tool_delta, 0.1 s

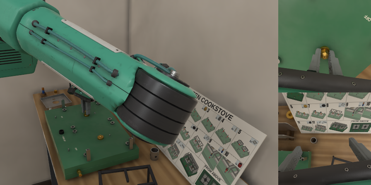R 79 441 784, 44 84 32, 59 0 -80, 110. L -241 632 1122, -1 100 0, -77 -1 64, 18. Base. Camera 717, 1 42 91, 100 -3 0

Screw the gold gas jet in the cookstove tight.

R500500500 L500500500500500539493 B500500500
